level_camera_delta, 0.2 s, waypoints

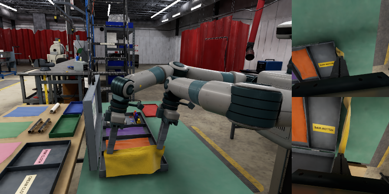R -134 391 689, -20 98 -4, 19 0 -98, 3. L 65 389 727, -20 98 -4, 19 0 -98, 3. Base. Camera 537, 0 24 97, 100 -2 0

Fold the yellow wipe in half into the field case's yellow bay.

R499505500500500500501 L501505500500500500502 B500500500
